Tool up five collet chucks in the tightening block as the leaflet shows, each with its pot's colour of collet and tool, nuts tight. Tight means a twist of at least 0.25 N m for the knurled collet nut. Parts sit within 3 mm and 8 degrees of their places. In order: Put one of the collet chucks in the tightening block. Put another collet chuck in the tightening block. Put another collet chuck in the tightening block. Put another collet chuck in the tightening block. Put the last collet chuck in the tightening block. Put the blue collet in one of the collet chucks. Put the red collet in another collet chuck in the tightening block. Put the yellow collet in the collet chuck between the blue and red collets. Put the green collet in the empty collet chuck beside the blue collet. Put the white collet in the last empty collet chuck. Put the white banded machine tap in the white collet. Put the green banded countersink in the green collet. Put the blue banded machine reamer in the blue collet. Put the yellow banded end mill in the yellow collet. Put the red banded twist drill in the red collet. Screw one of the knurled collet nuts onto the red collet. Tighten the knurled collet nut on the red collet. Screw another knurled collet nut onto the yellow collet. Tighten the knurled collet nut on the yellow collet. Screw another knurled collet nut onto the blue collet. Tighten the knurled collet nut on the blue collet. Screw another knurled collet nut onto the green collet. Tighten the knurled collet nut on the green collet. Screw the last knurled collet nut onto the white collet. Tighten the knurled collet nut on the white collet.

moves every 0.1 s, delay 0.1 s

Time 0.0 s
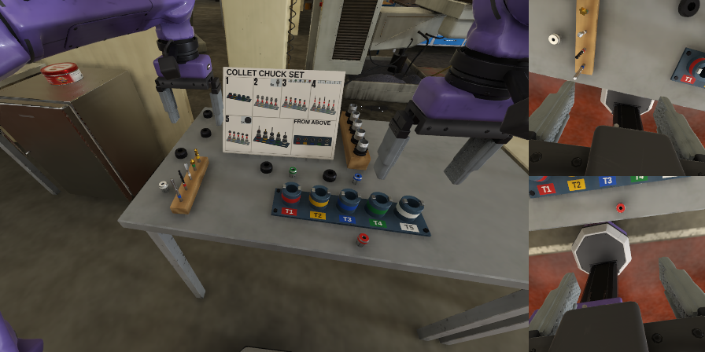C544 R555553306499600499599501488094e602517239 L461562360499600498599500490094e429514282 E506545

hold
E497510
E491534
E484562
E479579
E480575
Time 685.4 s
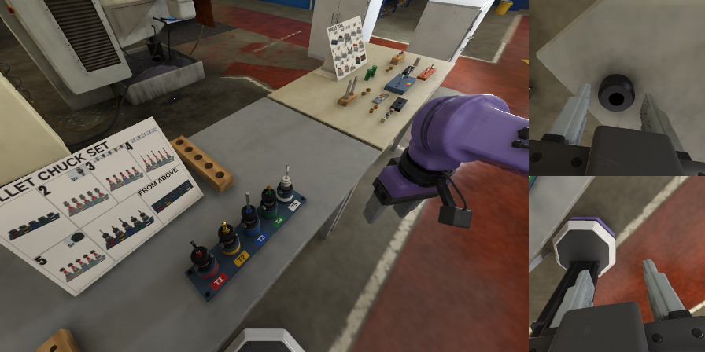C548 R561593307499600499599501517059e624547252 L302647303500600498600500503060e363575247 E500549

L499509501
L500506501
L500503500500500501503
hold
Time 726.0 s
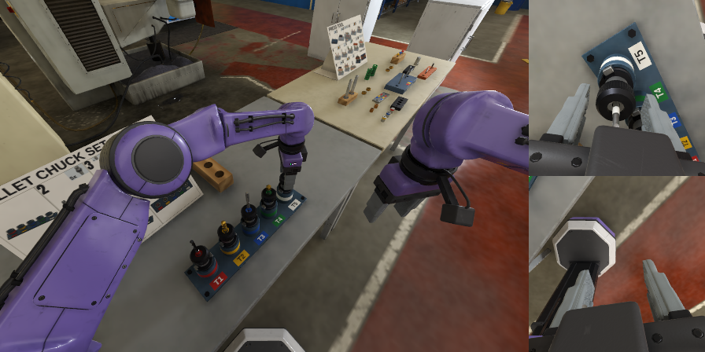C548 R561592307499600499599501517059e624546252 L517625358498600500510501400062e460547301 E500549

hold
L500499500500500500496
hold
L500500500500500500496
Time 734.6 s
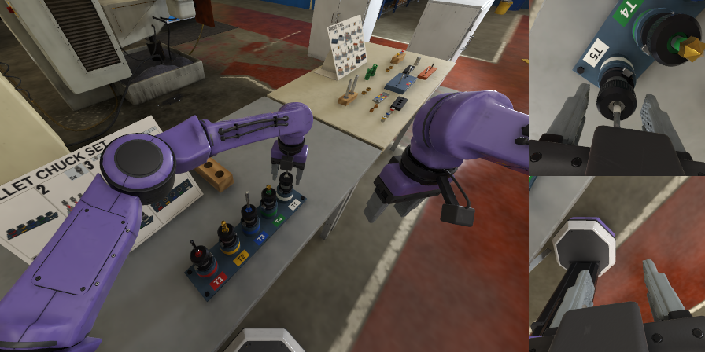C548 R561592307499600499599501517059e624546252 L516625358501600502404501527062e452557307 E500549

L500499499500457500500
L500500499500457500500
L500499500500457500500
L500500500500457500500
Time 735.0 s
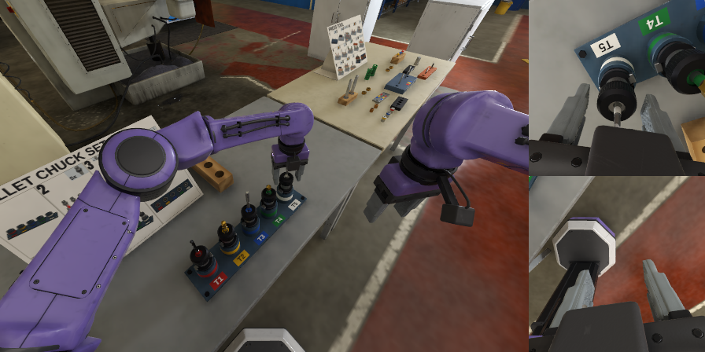C548 R561592307499600499599501517059e624546252 L517625357500600502403500475062e453554305 E500549

L500499500500457500500
L499500500500457500500
L499500500500457500500
L499500500500457500500
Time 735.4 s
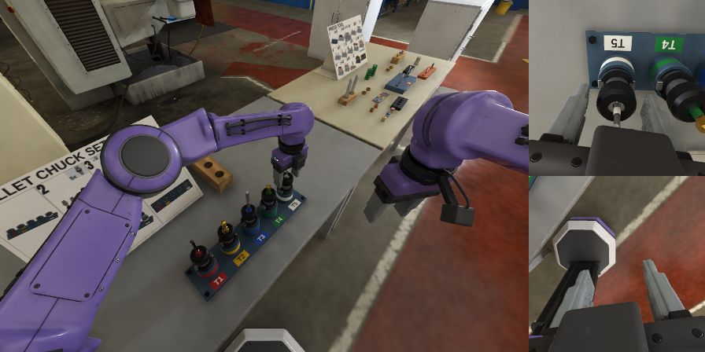C548 R561592307499600499599501517059e624546252 L517625357499600502421500439062e455552304 E500549

L500500500500457500500
L500499500500456500500
L500499500500456500500
L500500499500457500500
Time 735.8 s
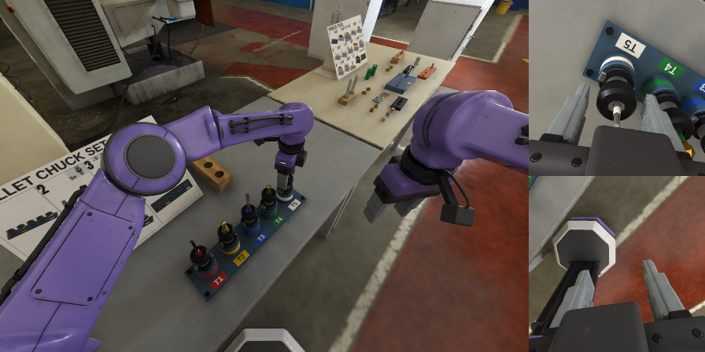C548 R561592307499600499599501517059e624546252 L517625358498600501462501408062e457549302 E500549

L500500500500460500500
L499500500500471500500
hold
hold
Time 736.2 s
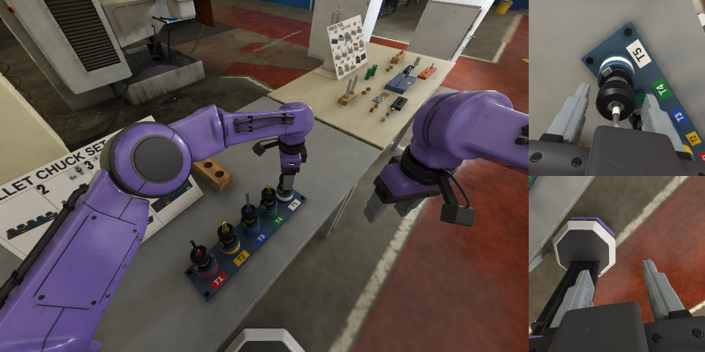C548 R561592307499600499599501517059e624546252 L517625358498600500504501400062e460547301 E500549

hold
hold
hold
hold
L500500500500500500496
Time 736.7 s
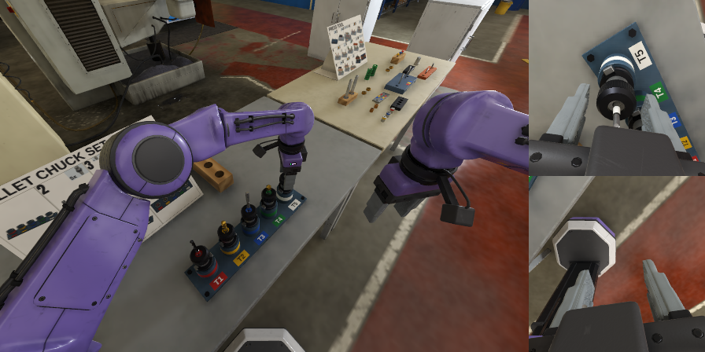C548 R561592307499600499599501517059e624546252 L517625358498600500510501401062e460547301 E500549

hold
L500500500500500500496
hold
L500500500500500500496
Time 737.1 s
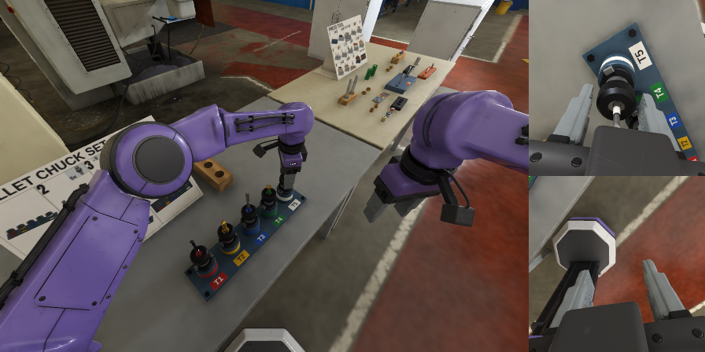C548 R561592307499600499599501517059e624546252 L517625358498600500510501401054e460547301 E500549

hold
L500500500500500500496
hold
L500499500500500500496
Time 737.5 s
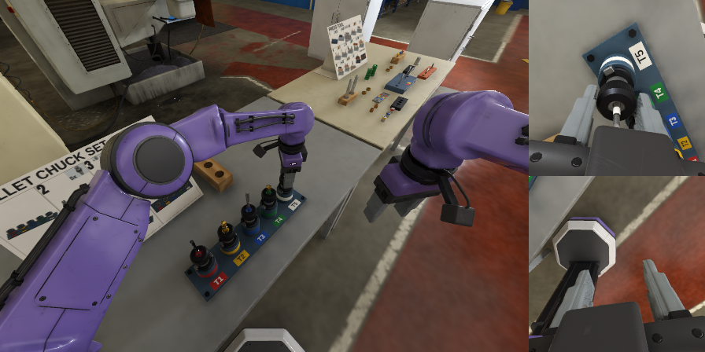C548 R561592307499600499599501517059e624546252 L517625358498600500510501401046e460547301 E500549

hold
L500499500500500500496
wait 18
L500500500500504500500
L500500500500518500500
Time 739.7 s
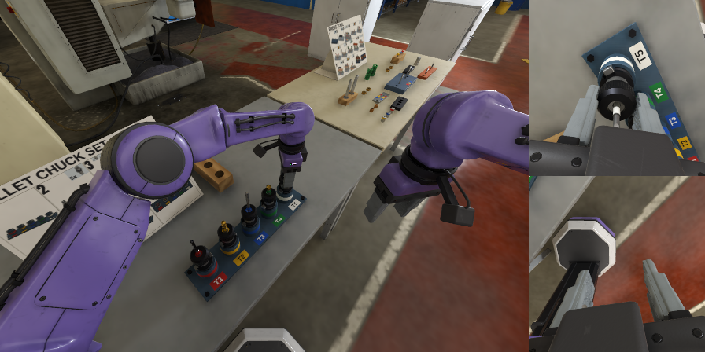C548 R561592307499600499599501517059e624546252 L517625358498600500510500401042e460547301 E500549

L500500500500535500500
L500500500500547500500
L500500500500553500500
L500500500500555500500
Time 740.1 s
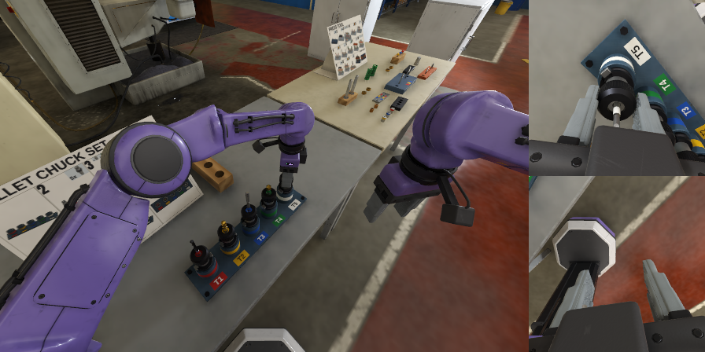C548 R561592307499600499599501517059e624546252 L517625358498600501483501402042e459548302 E500549

L500500500500555500500
L500500500500556500500
L500500500500556500500
L500500500499556500500
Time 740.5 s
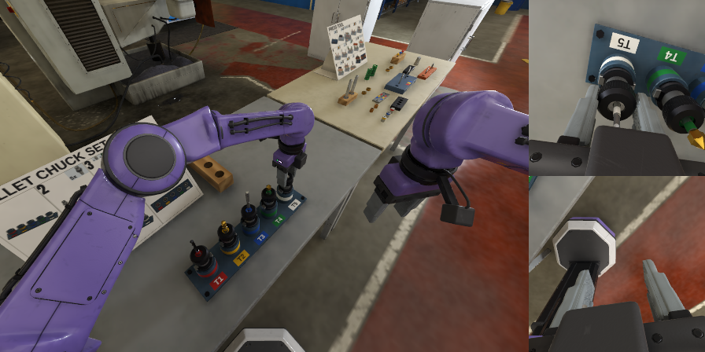C548 R561592307499600499599501517059e624546252 L517625358498600502436501423042e457550303 E500549

L500500500499556500500
L500500500500556500500
L500500500500556500500
L500500500500556500500
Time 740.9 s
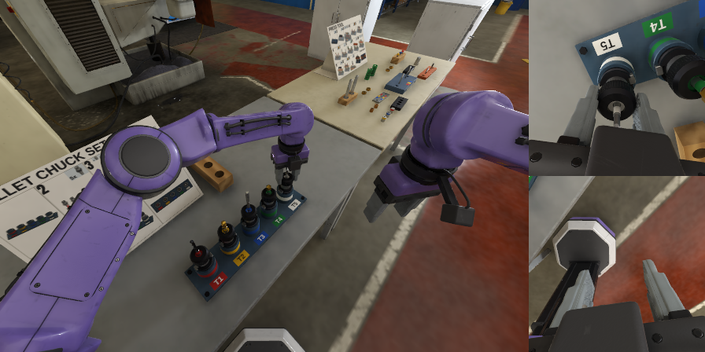C548 R561592307499600499599501517059e624546252 L517625357500600502404500472042e455553305 E500549

L500500500500556500500
L500500500500555500500
L500500500500555500500
L500500500500555500500
